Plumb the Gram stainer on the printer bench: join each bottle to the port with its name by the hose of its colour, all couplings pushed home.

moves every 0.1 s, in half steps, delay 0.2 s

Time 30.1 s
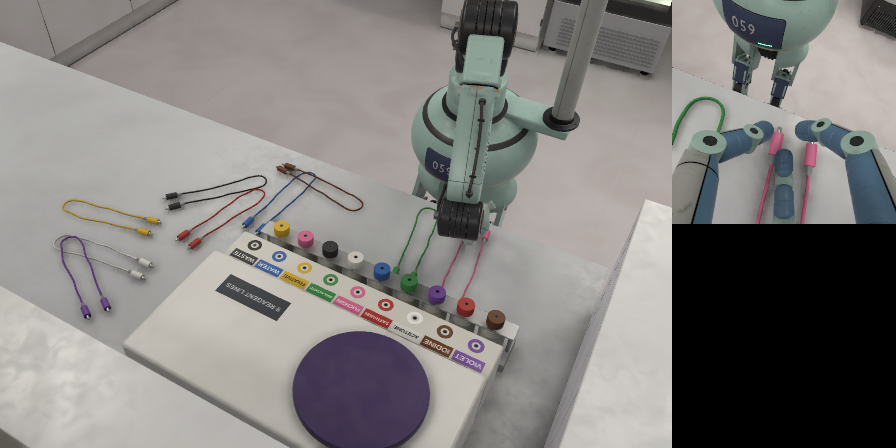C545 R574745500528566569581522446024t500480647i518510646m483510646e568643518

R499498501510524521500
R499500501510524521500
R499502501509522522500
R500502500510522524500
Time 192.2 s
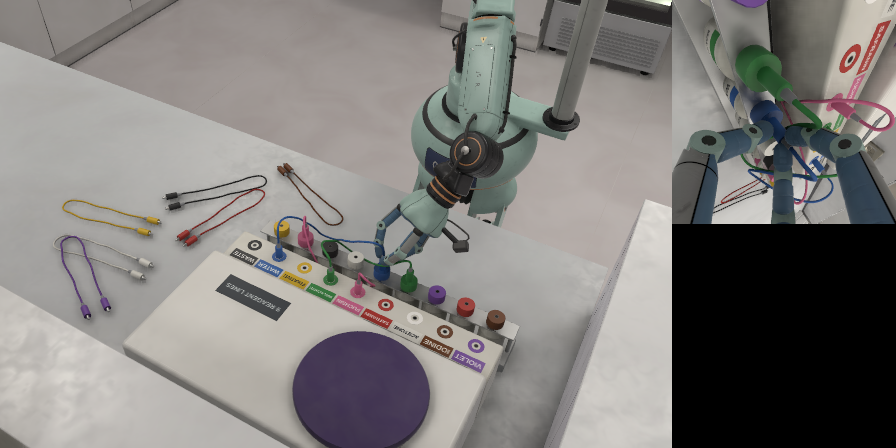C545 R523724453440577476429436472011t500480646i509504645m491504644e573623536

Ri490499495m510499495
R501492501i491499496m510499496
Rm509499496
Ri491498496
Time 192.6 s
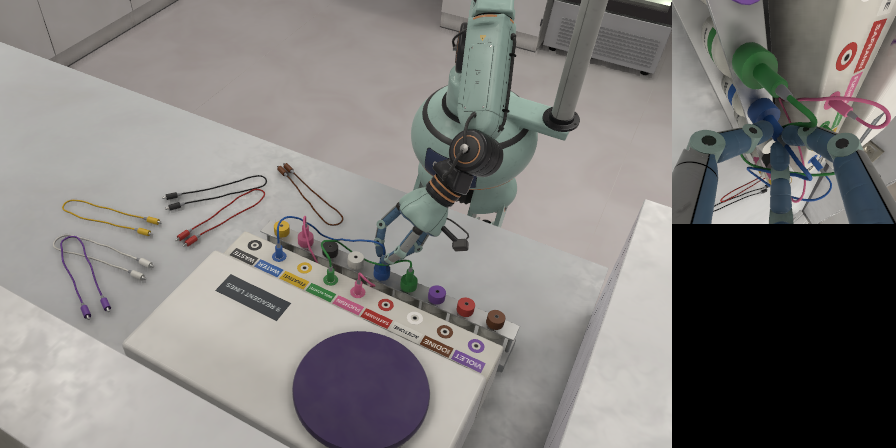C545 R523723453440577476429436472010t500480646i509502644m491501644e573623536

hold
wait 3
R504496501
hold
hold
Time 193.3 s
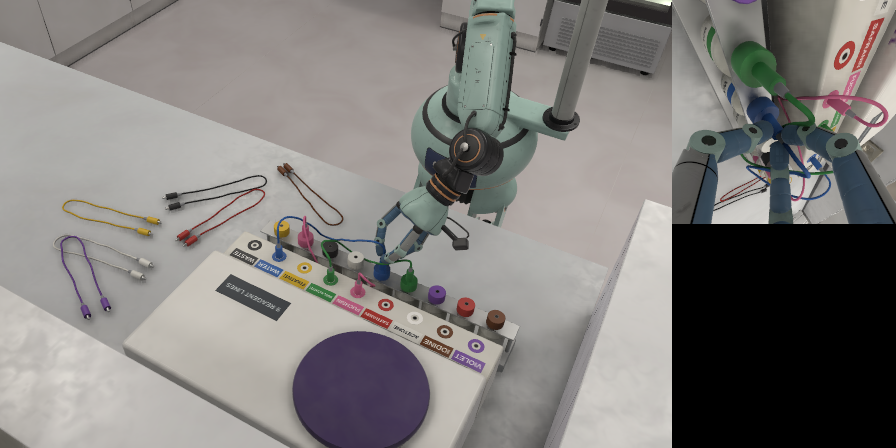C545 R523723453440577476429436472010t500480647i509501645m491500644e573623536

hold
R514484508497500497500i510510502m490510502
R526468514494502494500i512512502m488512503
R533458515491508486500i514513502m487513503
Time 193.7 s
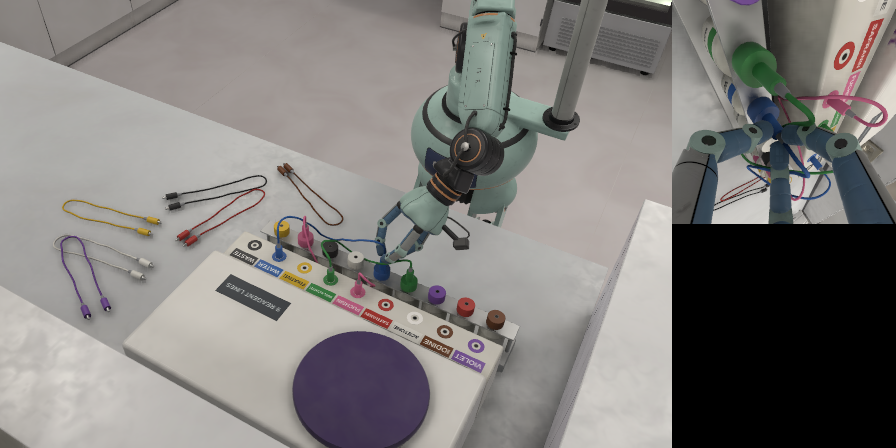C545 R523722453440577476429436472009t500480646i509501645m491500644e573622536

R530456512490514479500i505504501m495505501
R521462507488516475500i500499500m501500500
R513468504488518472500i497497500m503497500
R506472506488520472500
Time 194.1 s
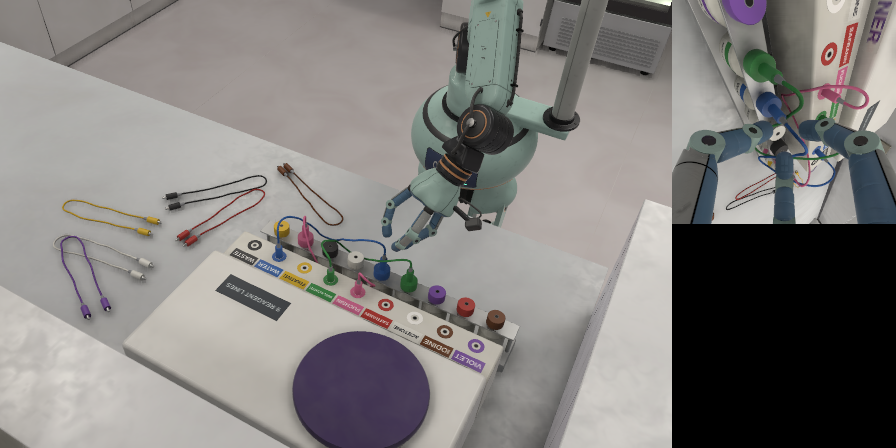C545 R530714456447581474421441480030t500480647i520513646m479513647e575617544

R499478510490520473500
R495482511490518473500
R492482514490520473500
R489484520488520475500
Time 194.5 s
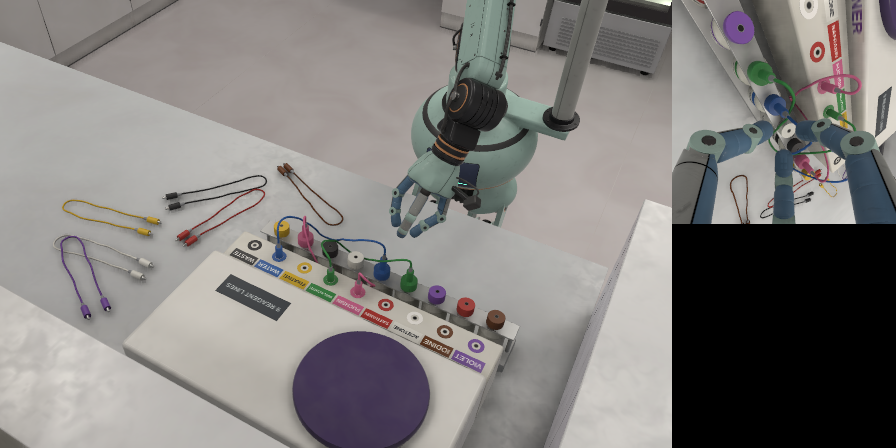C545 R532708457460588474409458497025t500480647i518511646m482510647e574614549

R483484523488520475500
R481486526490522476500
R479488527488524478500
R476490530488524478500
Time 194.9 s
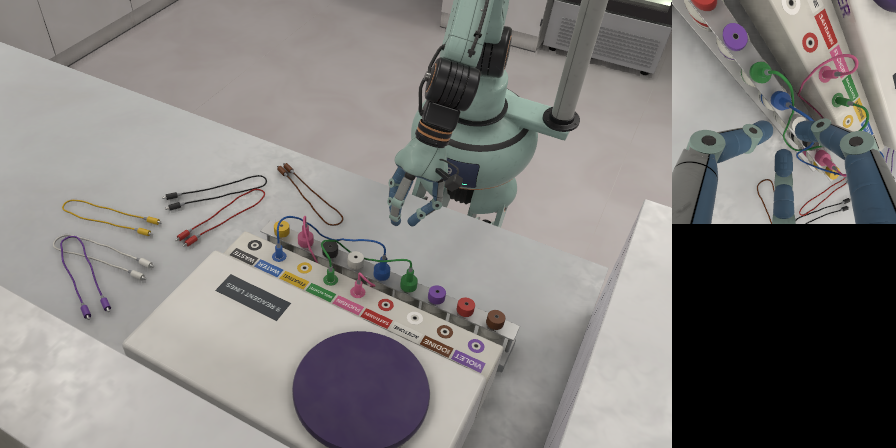C545 R530705461474592471404477514024t500480647i517510646m482510647e572612554

R474488533487524479500
R472488534488524480500
R469490534488524480500
R465494533487526482500
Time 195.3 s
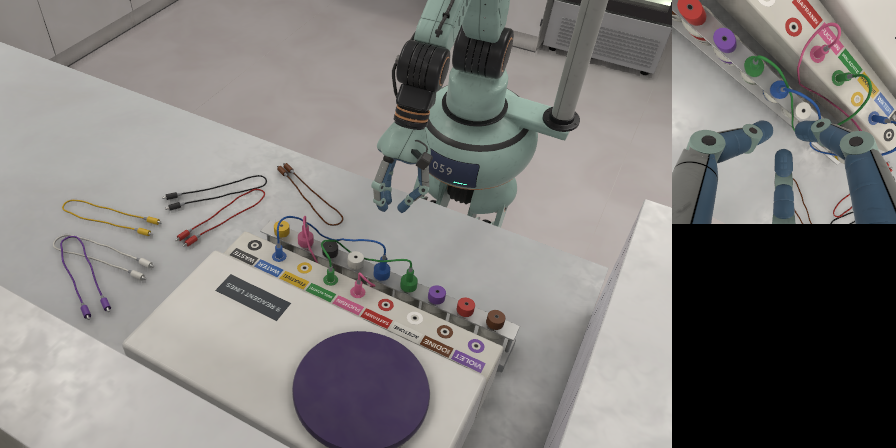C545 R525702467483592466406495533024t500480647i517510646m482510647e571610560

R462496533486528483500
R458498535487528485500
R454498533488526486500
R451500530488528486500
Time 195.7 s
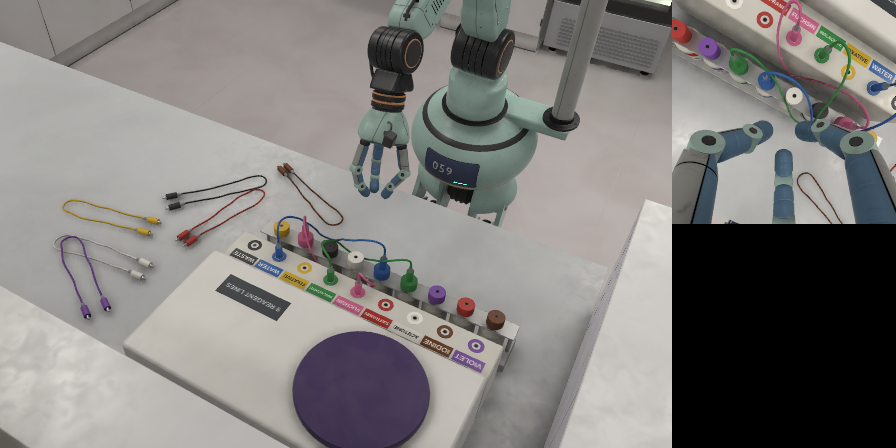C545 R517700475489591459415513551024t500480647i517510646m482510647e570608565

R450502532487528487500
R447504532487530487500
R445504531489530489500
R440508531487530490500
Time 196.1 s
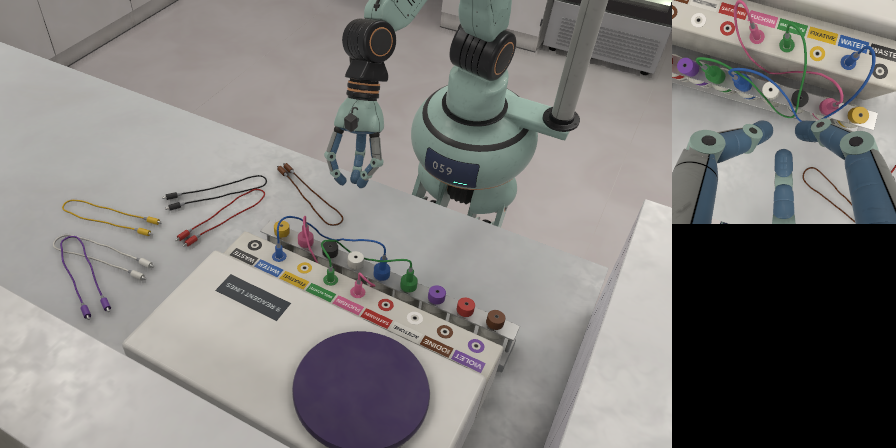C545 R507700482489587453429527565024t500480647i517510646m482510647e568608568

R435510529487530490500
R431510531487530490500
R428510531487530493500
R424512529487530493500
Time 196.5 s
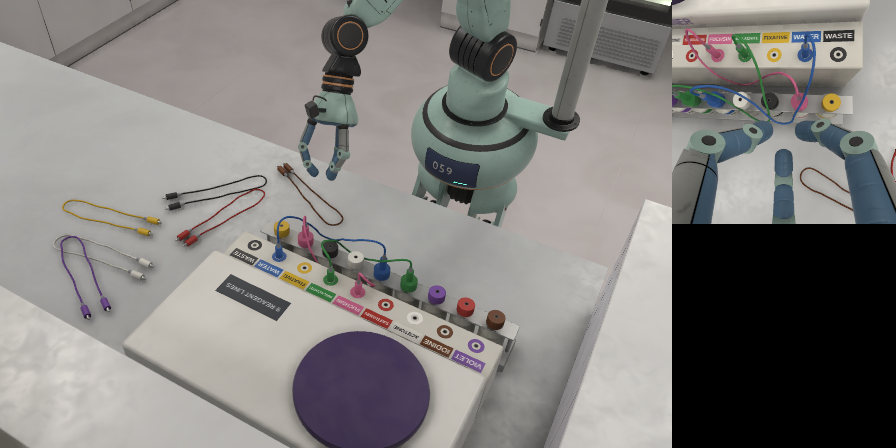C545 R493701488485583447449539576024t500480647i517510646m482510647e563609569

R423512528487530493500
R418514529486530495500
R418518529486530495500
R418520527486530495500
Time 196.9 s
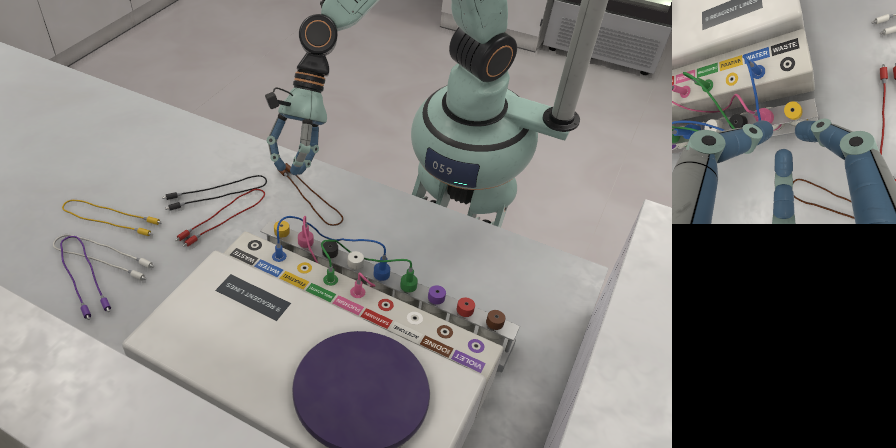C545 R477704495478579443470550581024t500480647i517510646m482510647e556611568

R418522524484530496500
R420524522484530496500
R425526519484530496500
R430532515483530495500
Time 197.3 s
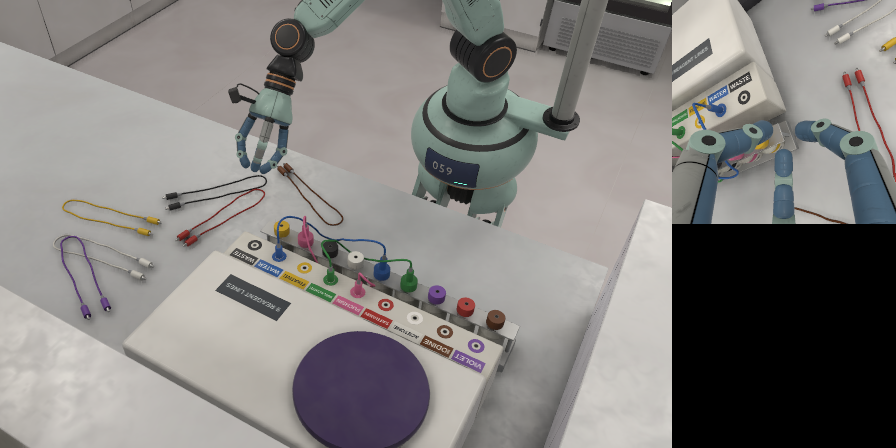C545 R458708500469574440490560579024t500480647i517510646m482510647e546616567

R435536509483530495500
R439538502483530495500
R445542497484530493500
R455554489484528490500
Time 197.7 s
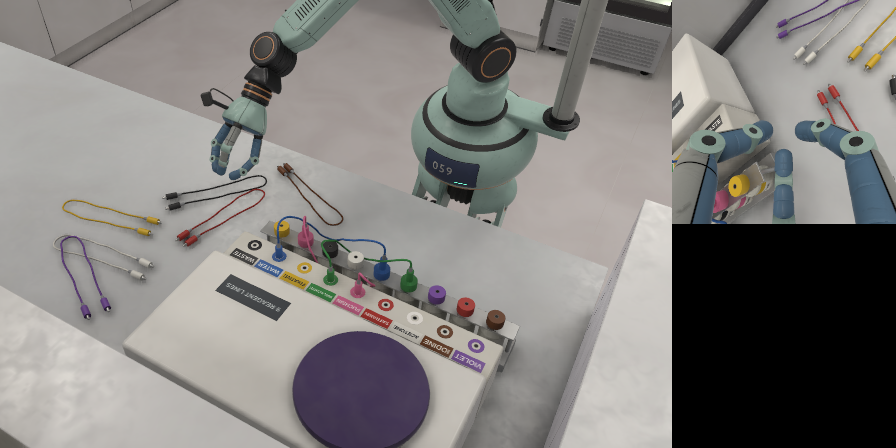C545 R442715504459568440511569571024t500480647i517510646m482510647e536623566

R464566479483528489500
R470572476487526490500
R474578478490522490500
R480578483493516490500
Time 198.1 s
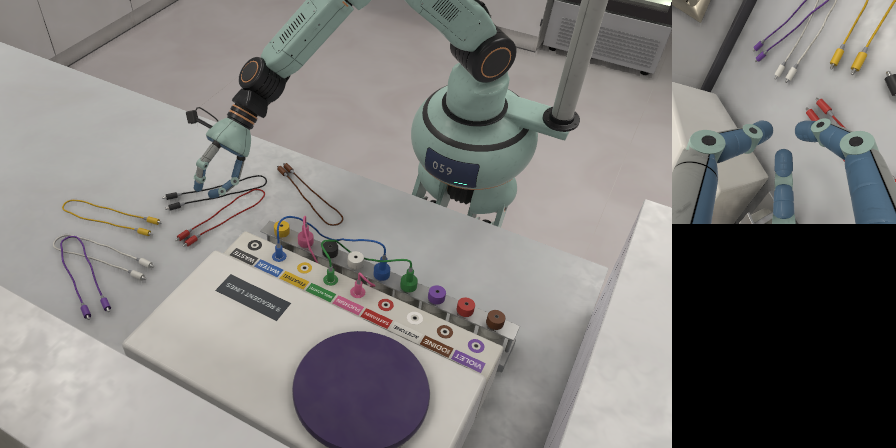C545 R431726502451564442531576558024t500480647i517510646m482510647e526632562

R487572487497510492500
R494556492500506494500
R500538494500502497500
R501518499
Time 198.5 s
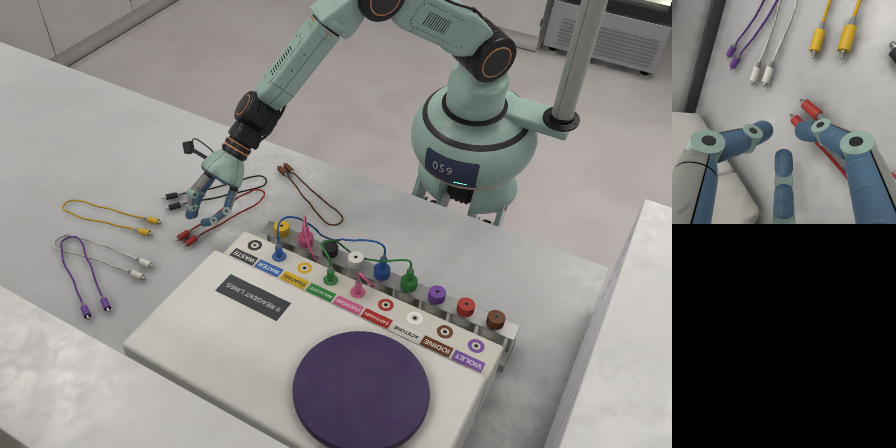C545 R426743499448566445543576549024t500480647i517510646m482510647e519644557

hold
hold
hold
hold
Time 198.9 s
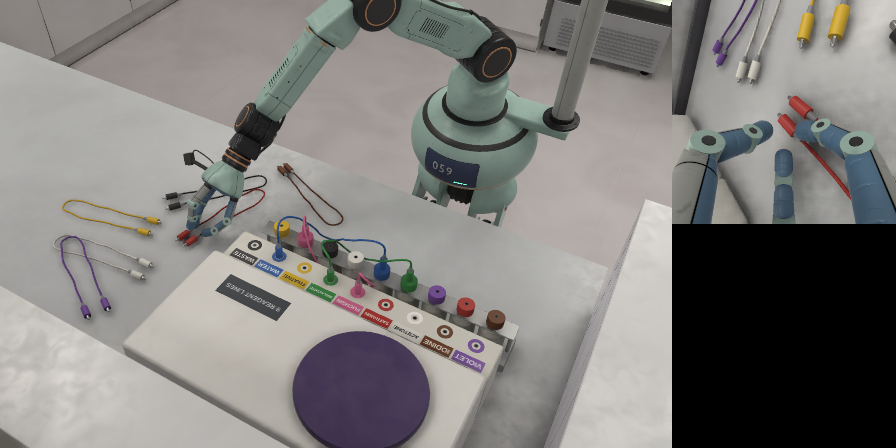C545 R426748498449566445545575549024t500480647i517510646m482510647e517647556

hold
R499502499
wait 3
R500502500
R500504500500502500500
R501508499
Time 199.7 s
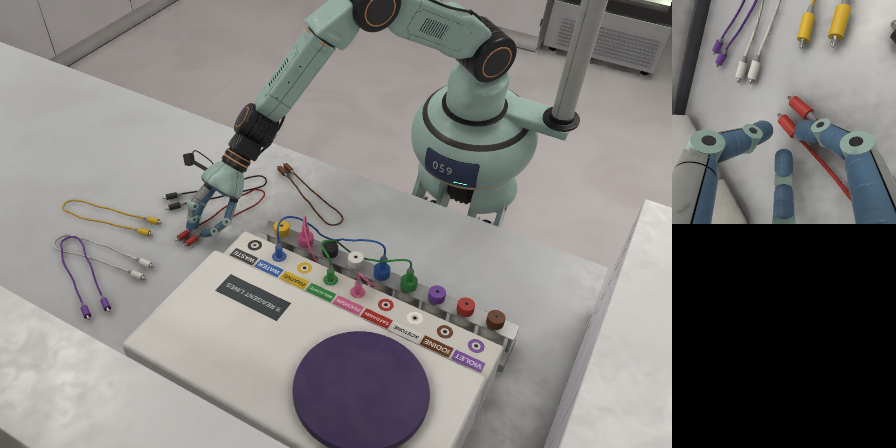C545 R426748498449566445545575549024t500480647i517510646m482510647e517647556

R501510499
R500510500499502501500
R499510499
R500510497
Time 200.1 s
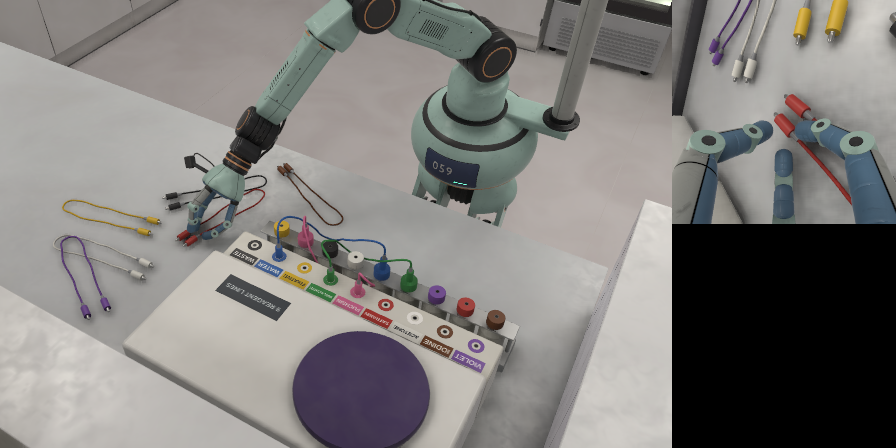C545 R426750498448566446545575548024t500480647i517510646m482510647e516648555

R496506496
R494506494
R493504493
R491502492
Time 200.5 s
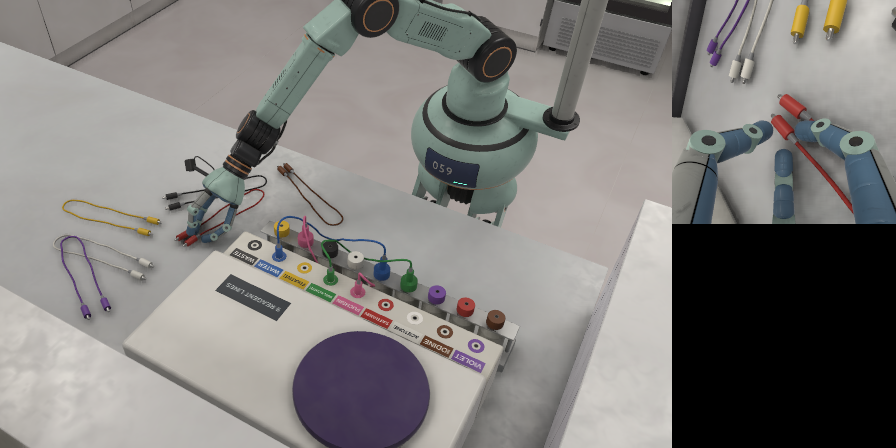C545 R426752497447565446545576547024t500480647i517510646m482510647e516650555

R490500493
R490500493
R493502493
R494502494
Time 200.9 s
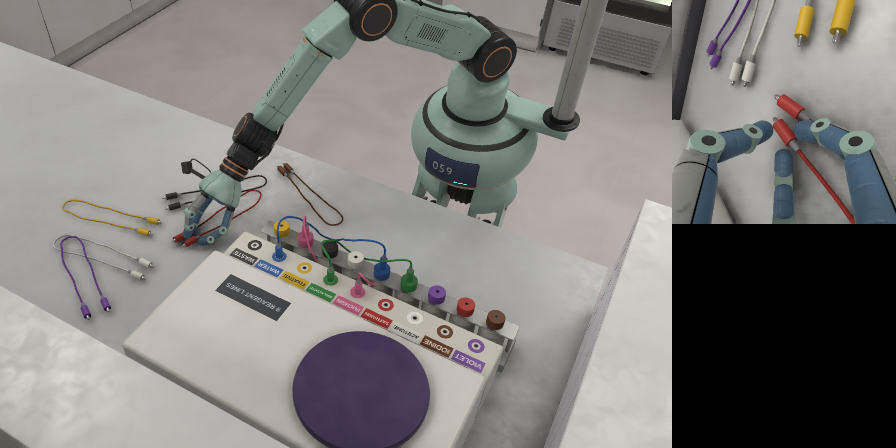C545 R424752496447566446545576547024t500480647i517510646m482510647e515651554

hold
hold
Ri500500501
hold
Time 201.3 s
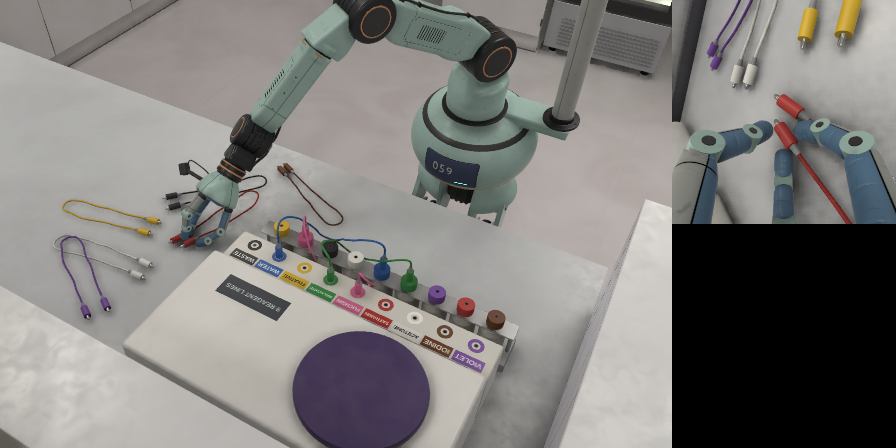C545 R423752495447566446545576547024t500480647i517510646m482510647e515653554

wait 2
Ri501501500
R497502497
R494502494
R493502493
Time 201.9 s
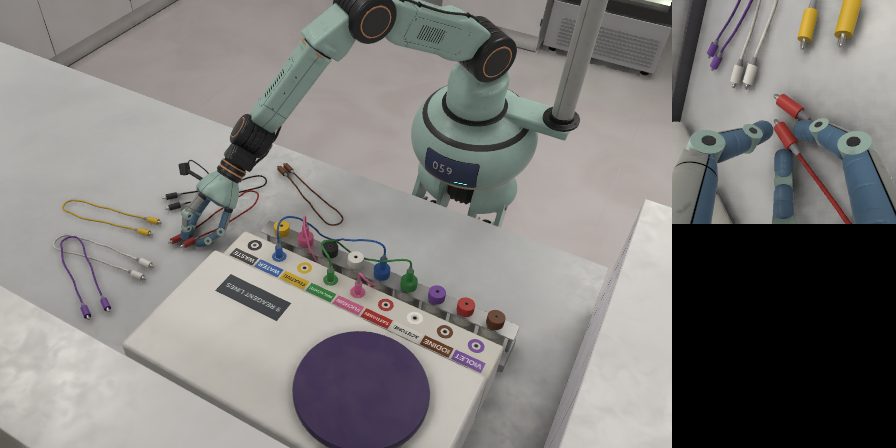C545 R423752495447565446545576547024t500480647i517509647m482510647e515653554

R494502494i501502500m500501500
R496502496
hold
hold
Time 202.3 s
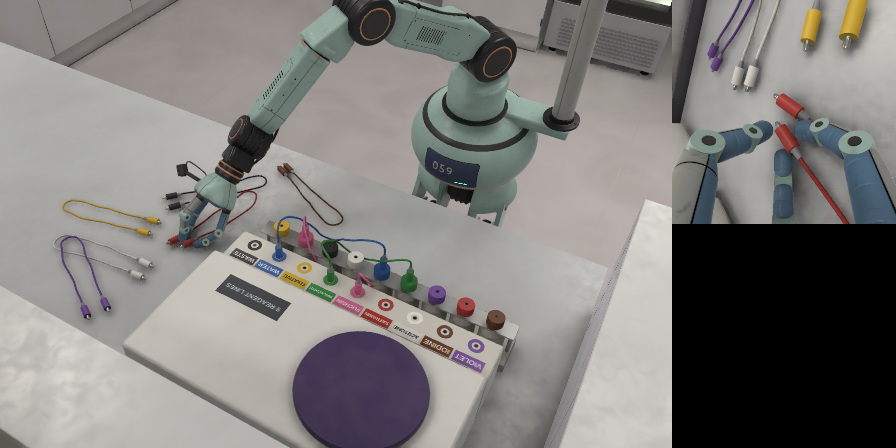C545 R422753494447566446545575547024t500480647i517509647m483509647e514654553

Ri496498500m499501500
Ri494497501m506497501
Rm506498501
Ri494497500
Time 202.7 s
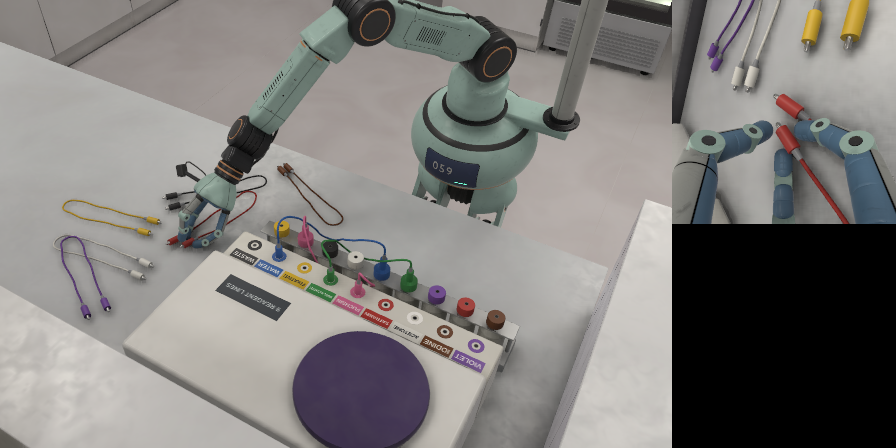C545 R422753494447566446545575548023t500480647i517509646m483509646e514654553

Ri494497500
Ri493499500
Ri492500500
Ri490500498
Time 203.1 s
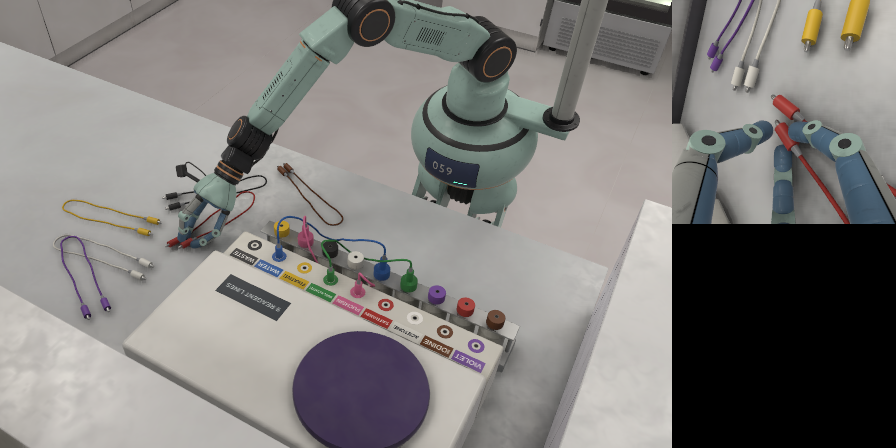C545 R422753493447566446545576547017t500480647i513506648m486507648e514654553

hold
Rm505500498
hold
hold
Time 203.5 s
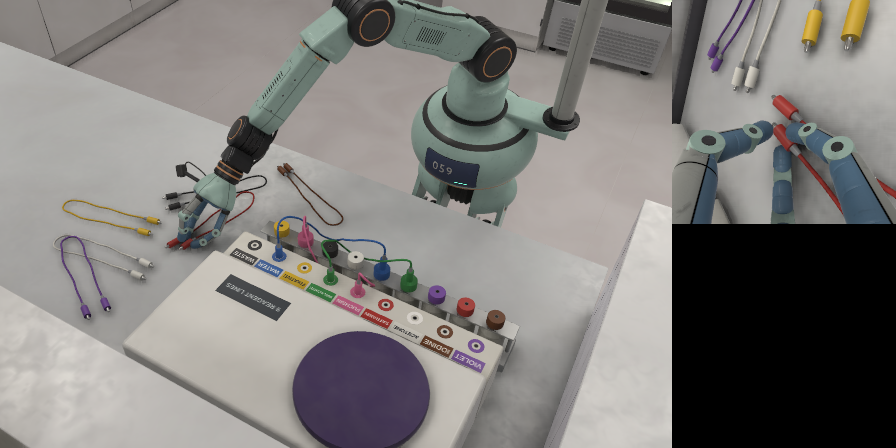C545 R421753493447565446545576547016t500480646i510505649m485507649e514654553

hold
Rt500507500i494497496m514495493
hold
Ri494498496m513495494
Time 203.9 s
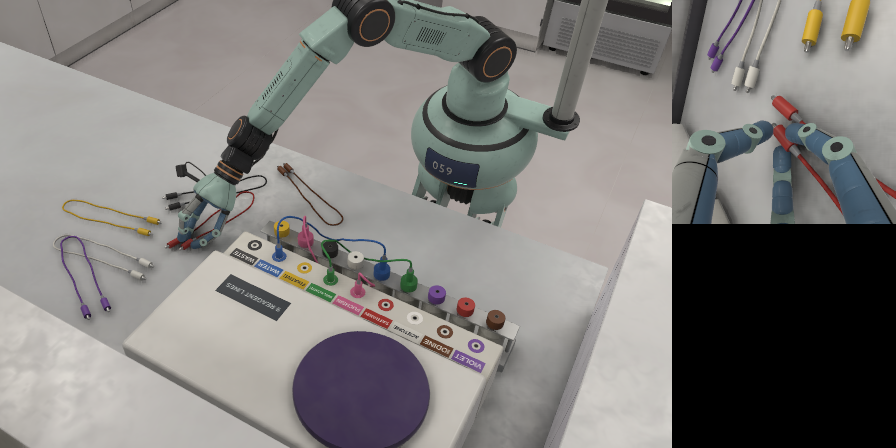C545 R421753493447565446545576547016t500480647i510505649m484507648e514654553

Ri491501496m509497496
R500500500m508498497
hold
hold
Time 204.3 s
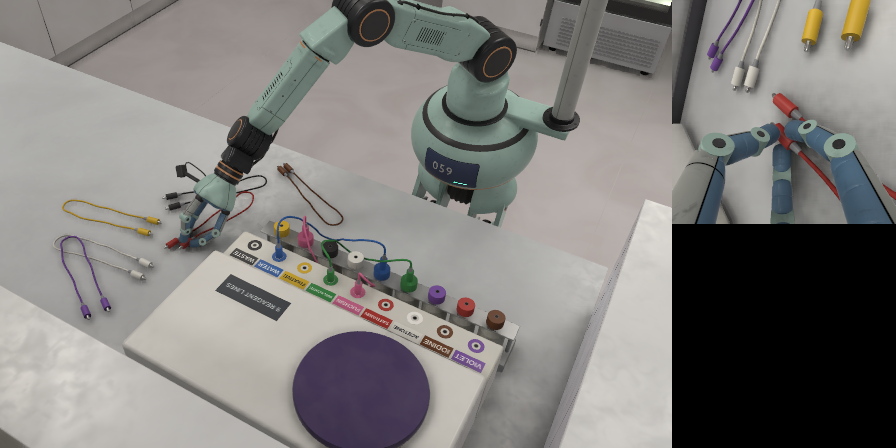C545 R422753493447565446545576547010t500487646i512503648m487505647e514654553

hold
hold
R500496500
R500490500
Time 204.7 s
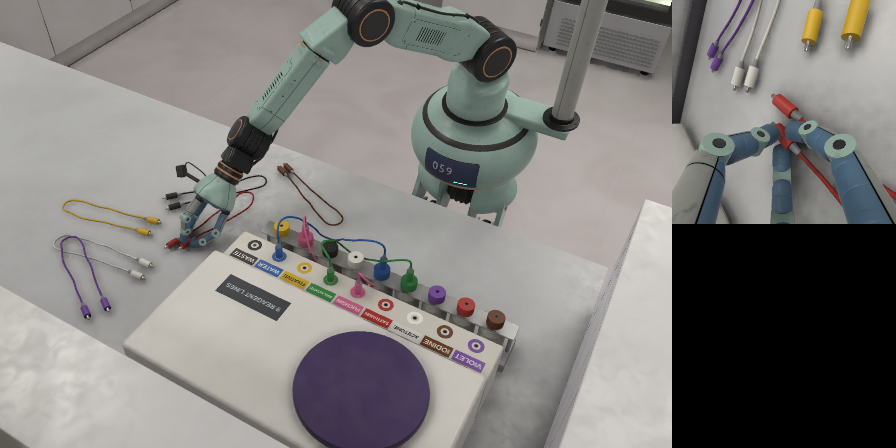C545 R422753493447565446545576547010t500487647i512503648m487505647e514654553

R500480500499500501500
R501466501
R506444506500498506500
R511424511500496508500
